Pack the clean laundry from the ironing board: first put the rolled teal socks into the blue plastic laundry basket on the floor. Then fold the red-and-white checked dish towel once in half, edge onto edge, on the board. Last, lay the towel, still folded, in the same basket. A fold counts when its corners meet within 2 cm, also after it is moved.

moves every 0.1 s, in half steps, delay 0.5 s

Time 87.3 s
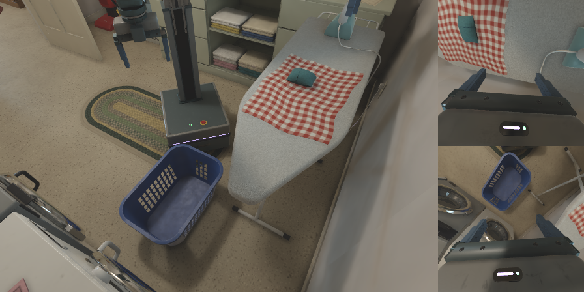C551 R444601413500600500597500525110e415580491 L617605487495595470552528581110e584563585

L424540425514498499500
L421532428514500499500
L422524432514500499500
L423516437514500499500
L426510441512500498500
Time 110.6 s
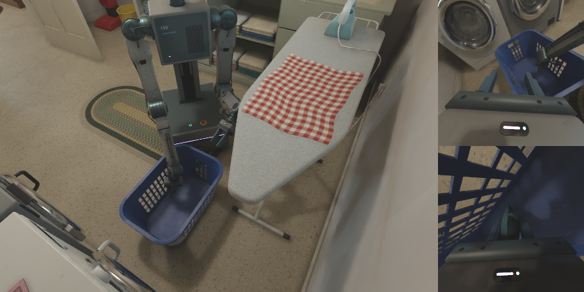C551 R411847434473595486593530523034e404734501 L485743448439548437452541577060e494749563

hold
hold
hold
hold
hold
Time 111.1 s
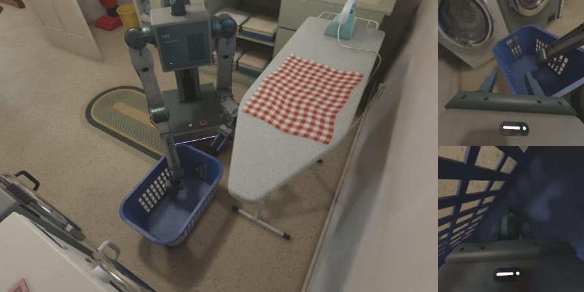C551 R411855434473595486593530523034e403744504 L485751448439548437452541577060e494757563

R502508496500502500540
R502508496500502500540
R502508496500500500540
R502508499500500500540
R502508499500500500519
hold
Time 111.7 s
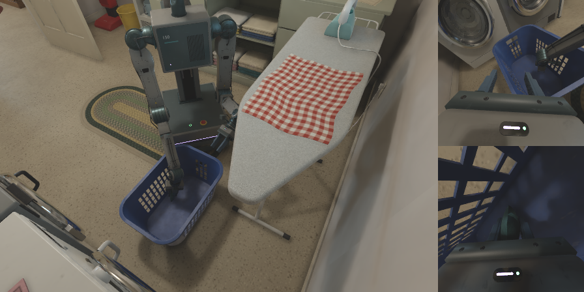C551 R411855434473595486593530523034e403745504 L485752448439548437452541577060e494757563

hold
hold
hold
hold
hold
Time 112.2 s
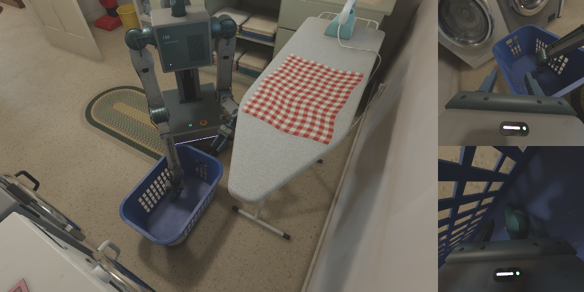C551 R411855434472595486593530522074e403745504 L485752448439548437452541577060e494757563

hold
hold
R502508499
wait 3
R500506497
R500502497 L500500497
R500496497e498500517 L500494497e511492504
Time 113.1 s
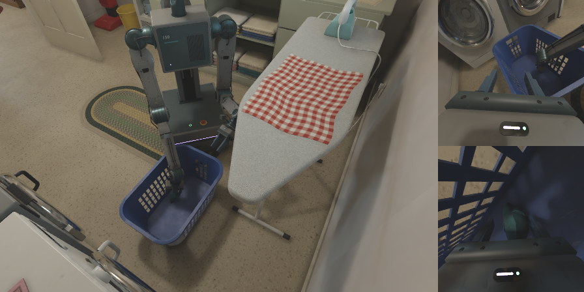C551 R411855434472595486593530522076e403745505 L485752448439548437452541577060e494757563

R500490497e500488513 L500484500e509482505
R500480497e500476510 L500476500e509472505
R500474497e500470510 L500470500e508466506
R502466499e500464513 L499462498e509458505
R502458499e500460516 L499454498e508452504
R500450497e498460520 L499446498e508448504
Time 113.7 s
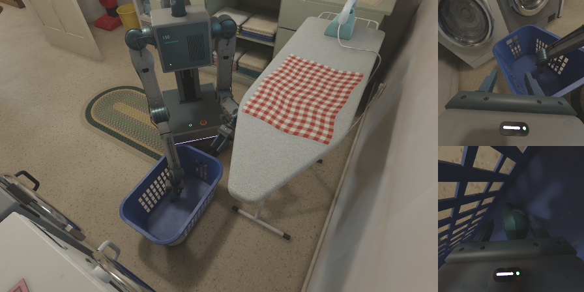C551 R411854434472595486593530522076e403745506 L485751448439548437452541577060e494757563

R500444497e497462528 L499440498e508448501
R500444497e497462528 L499440498e508448501
R500448497e498460523 L499444498e510448502
R500454497e500456516 L499450498e511450504
R500456497e500456513 L499452498e509450505
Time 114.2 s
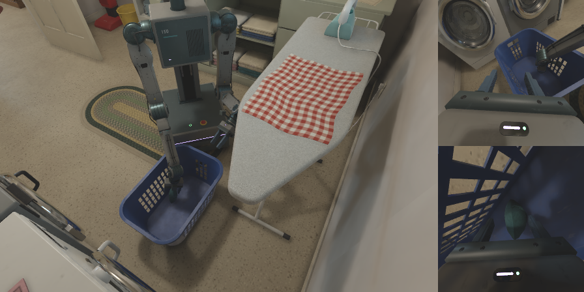C551 R411845434472595486593530522076e403735506 L485742448439548437452541577060e494746563

R500456497e500456513 L499452498e509450505
R500454497e501456514 L499452498e509450505
R502458499e502454512 L500454497e511450507
R500456497e500454513 L500454497e512450506
R500454497e501456514 L500450497e512450506
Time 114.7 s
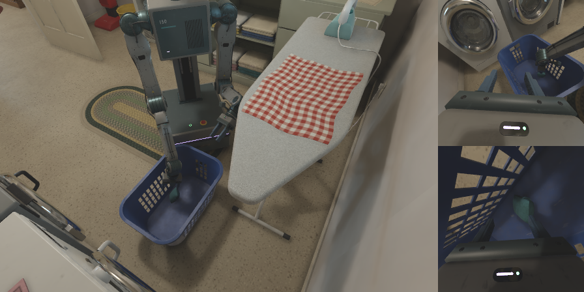C551 R411833434472595486593530522076e402727507 L485730448439548437452541578060e494737562

R502454496e501456514 L499452498e511450507
R502458499e500456513 L499452498e511450507
R500456497e501456514 L499452498e511450507
R500456497e501456514 L499452498e511450507
R500456497e501456514 L499452498e511450507
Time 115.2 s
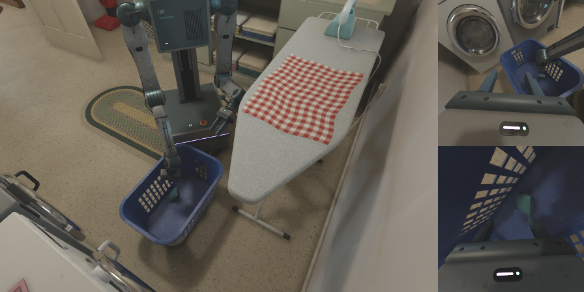C551 R411822434472595486593530522076e402715507 L485718448439548437452541577060e494725562

R500454497e501456517 L499452498e511450507
R500454497e501456514 L499452498e511450507
R500456497e501454514 L499452498e511450507
R500454497e501456514 L499450498e512450506
R502456496e501454514 L499452498e512450506
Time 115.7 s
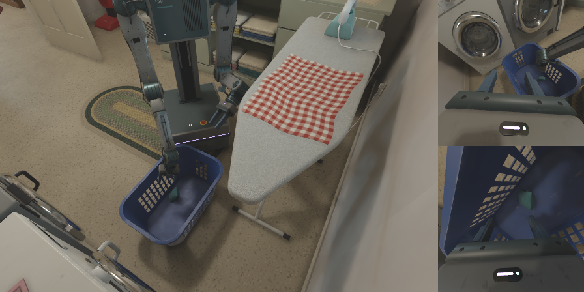C551 R411810434472595486593530522076e402704507 L485707448439548437452541577060e494714562

R502454496e501456517 L499450496e512450506
R500456497e501456514 L497452497e514450507
R500454497e501456517 L500452497e514450507
R500454497e501456517 L499452498e512450508
R500456497e501454514 L499454498e512450508
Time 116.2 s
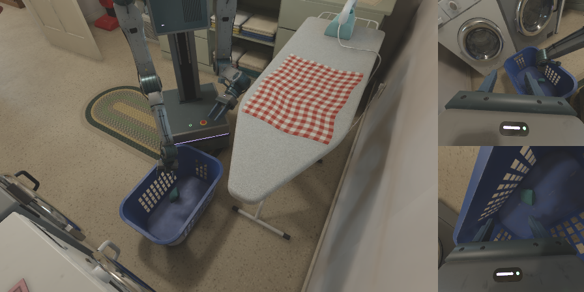C551 R411799434472595486593530522076e402692507 L485695448439548437452541578060e494702562

R500454497e503456516 L499450498e512450508
R500454497e501454514 L499450498e514450507
R502452496e501456517 L499448498e514450507
R502456496e501454514 L499452498e514450507
R502456496e501456514 L499452496e514452507
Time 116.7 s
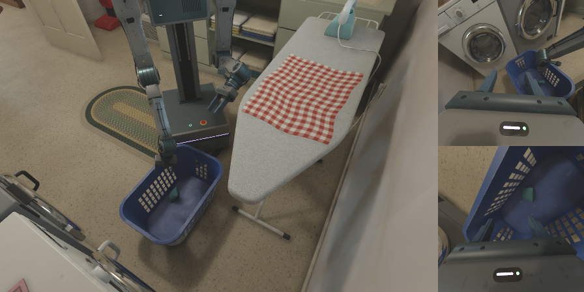C551 R411787434472595486593530522076e402680507 L485684448439548437452541577060e494691562

R500458497e501456514 L499454496e514452507
R499456496e501456517 L499452496e515452509
R499454496e501456517 L499452498e515452509
R501454494e501456517 L499450498e515450509
R502456496e503456516 L499452498e513452510
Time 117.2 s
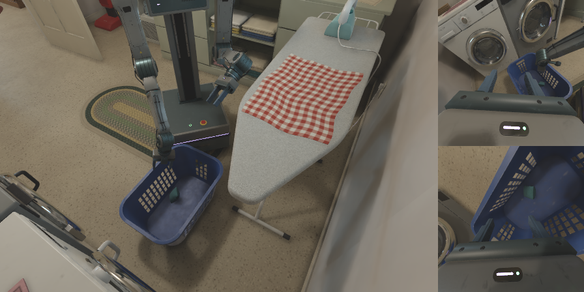C551 R411776434472595486593530522076e402669507 L485672448439548437452541578060e494679562

R500462497e503454510 L499458498e514452511
R500468497e506448501 L497466497e514452514
R500478497e505460503 L497474497e513462513
R502486496e505476509 L499482498e514476511
R502496496e502496519 L499490498e515490509
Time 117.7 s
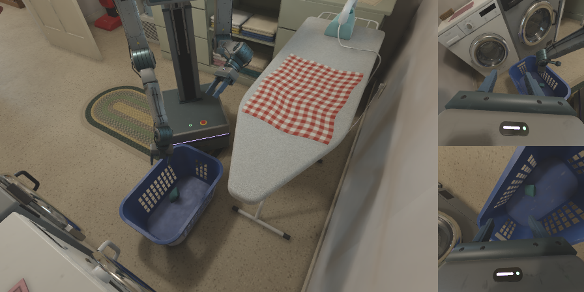C551 R411764434472595486593530522076e402657507 L485661448439548437452541578060e494668562

Re501506520
hold
hold
R499506496
R499498496e501502520 L499494496e515494509
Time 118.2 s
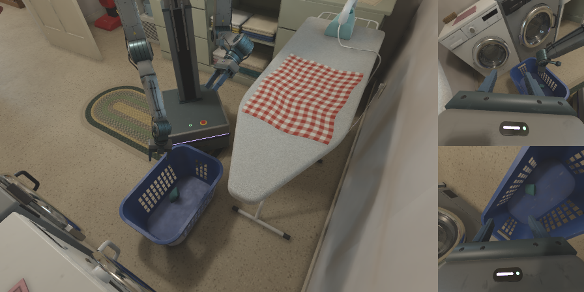C551 R411756434472595486593530522076e403646504 L485653448439548437452541578060e493658562

R499484496e501486520 L500478497e515478509
R502466496e502470519 L500462497e515462509
R502456496e502460519 L499452498e515454509
R502458496e503458516 L499456498e513452510
R500474497e503470516 L497468497e513466510
Re503490516
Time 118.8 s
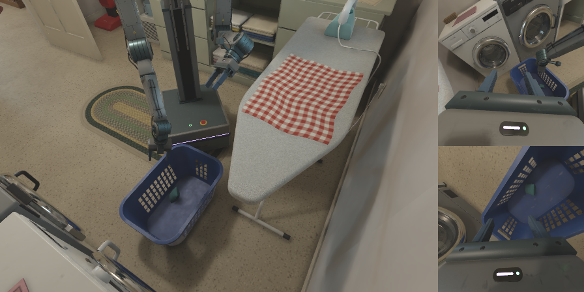C551 R411755434472595486593530522076e403645504 L485652448439548437452541577060e493657562

R501504494
hold
hold
hold
R520472489511510494500 L541490516513494500496
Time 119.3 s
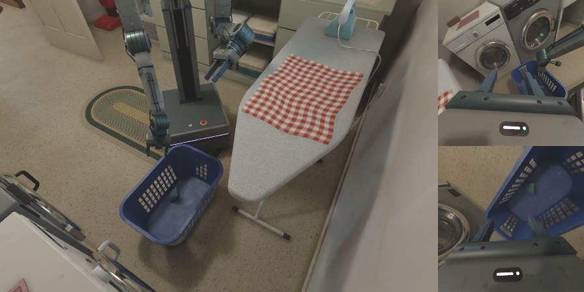C551 R411745434472595486593530522076e403635504 L485642448439548437452541577060e493647562

R536436481520522486500 L582480531528488500492
R553408473525528480500 L615472546539482497500
R557402474528530477500 L623474549542480497488
R555402473528532477500 L620478552542480494500
R554402471529532479500 L620480552541480493496
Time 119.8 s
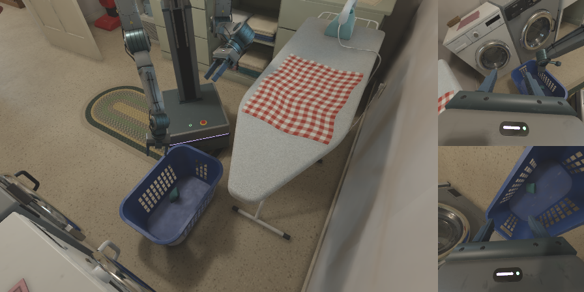C551 R411745434472595486593530522076e403634504 L485642448439548437452541578060e493647562

R554402471529532479500 L620484555538480490500
R556400470529532479500 L622486558538480487497
R557398472529532479500 L623490559537480485500
R557398472529530479503 L622494561537480485496
R556398470526530478500 L623498562534478482500
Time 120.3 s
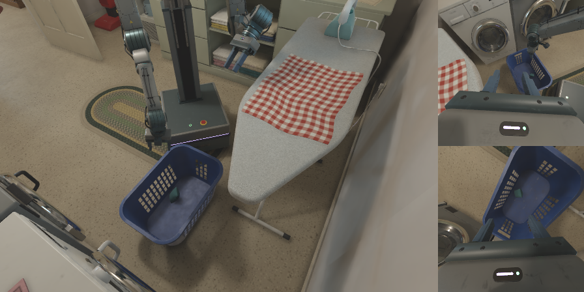C551 R421726430485599507599515507076e403633501 L508636457447564444443521579048e518645563

R554398469526532478500 L622500563534478482496
R554398469528532477500 L623502565533478481500
R556398467529532479500 L621504566532478479497
R557398466529532479500 L621508566531476478500
R557396466529532479500 L613508563528476477500
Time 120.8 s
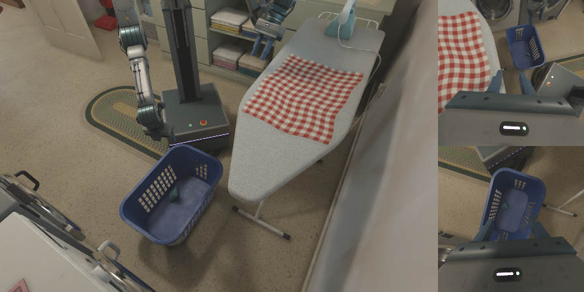C551 R434703425505596529599500484076e404624489 L535633471462583459432505573037e547636568

R556396464528532477500 L579506544520482484500
R558396463526530478500 L539504520
R556398462526530478500
R558396460528532477500
R557396459528532477500
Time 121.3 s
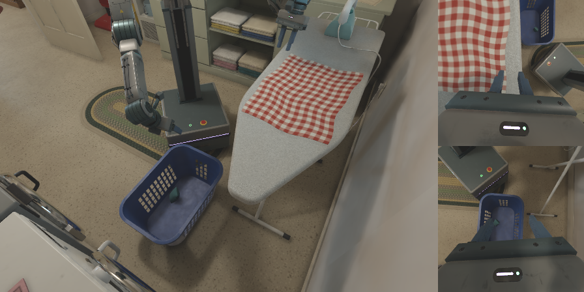C551 R446679418529585544591490460079e405612477 L562633486481595476421499561030e568622577

R558396460528532477500 L497504497
R557394459526532478500
R557394459526532478500
R555394457528532477500
R555394457528530477500
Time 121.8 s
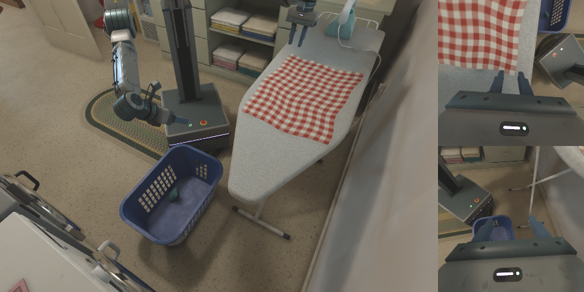C551 R459655412553569550576487437079e405599467 L573633492489598483416500554030e574617581

R554394459529530479500
R552398460526530478500
R536432471519520485500
hold
R504496489503504497500
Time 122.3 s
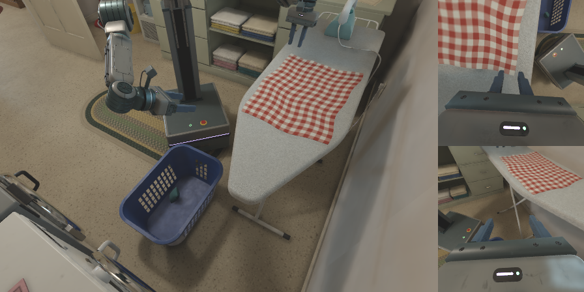C551 R471630404575548546556491418079e406590463 L573633492489598483416500554030e574617581

hold
R499506493
hold
hold
hold
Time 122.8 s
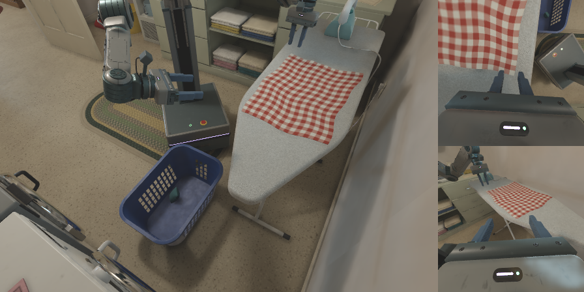C551 R481611398587531538540499408079e407588462 L573633492489598483416500554030e574617581

hold
hold
R500504490
hold
hold
hold
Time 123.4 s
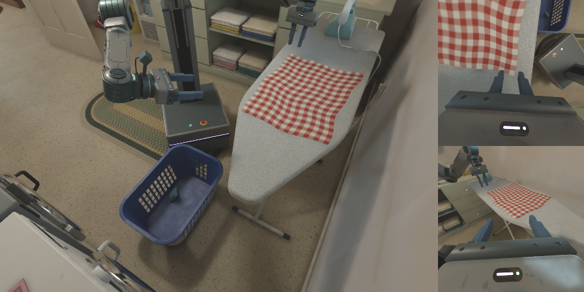C551 R481611398588530537539499408079e407589463 L573633492489598483416500554030e574617581

L497522497
L496544498
L496560498
L496560498502502499500
L496542498
hold
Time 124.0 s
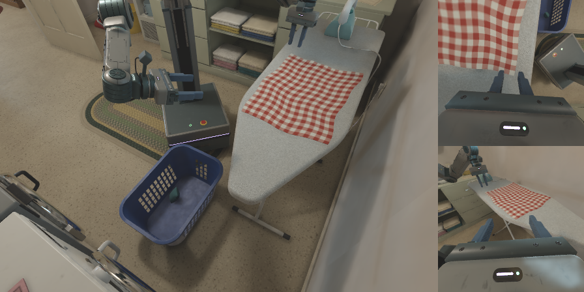C551 R481611398588530537539499408079e407588462 L573633492489598483416500554030e574617581

L497508497
hold
hold
L499506496
L499510496
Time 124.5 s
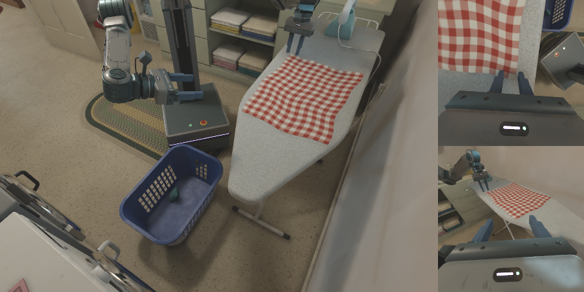C551 R481611398588530537539499408079e407588462 L572643492489598483416500555030e570621584

L497514497
L497516497
L497516497
L497502497
hold
R501506492 L499502496
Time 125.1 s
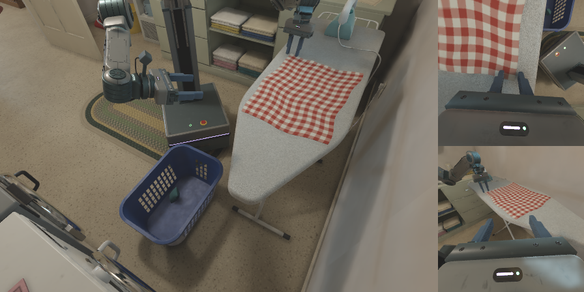C551 R481611398588530537539499408079e407588462 L572644492489598484416500555030e569622584

hold
hold
hold
L499504496
L499506496500500500470
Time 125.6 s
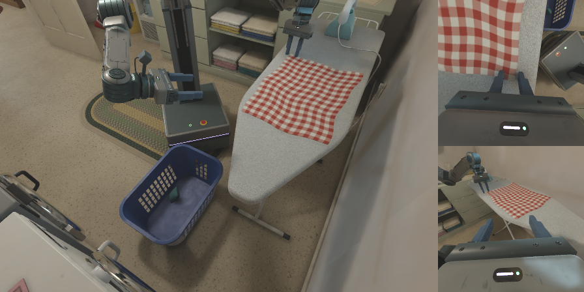C551 R481611398588530537539499408079e407588462 L572645492490598483416500555030e569622584

hold
L497506497
hold
hold
hold
hold
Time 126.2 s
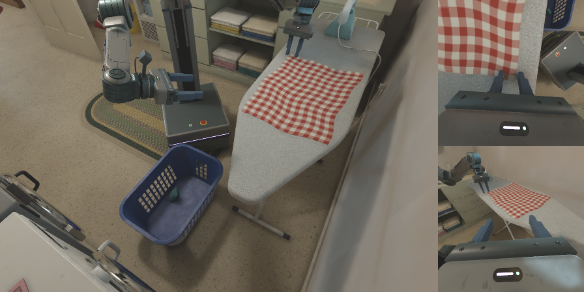C551 R481611398588530537539499408079e407588462 L572645492489598483416500555030e569622584

hold
L505484493
L512462490
L522442482502500499500
L529436479
L542430469503500500500
L556428462503498500500
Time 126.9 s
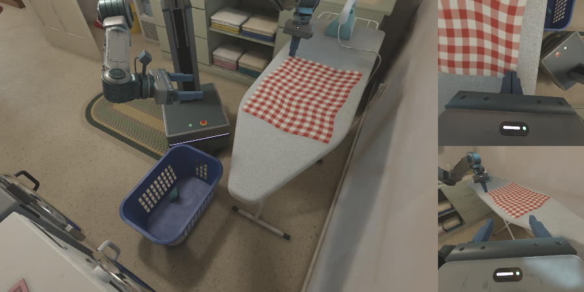C551 R481611398588530537539499408079e407588462 L572645492489598483416500555001e569622584

L572434452500496497500
L581444447496494493500
L588462444496496493500
L591480441499500493500
L593504440505502493500
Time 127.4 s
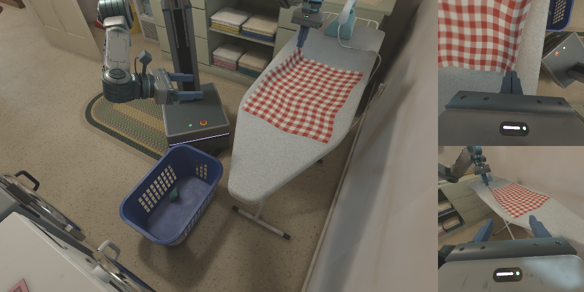C551 R481611398588530537539499408079e407588462 L579632488489598484416500555001e574617578

L591522441511502494500
L588540444515502493500
L585552446518502493500
L579562448518500493500
L576568451515500493500
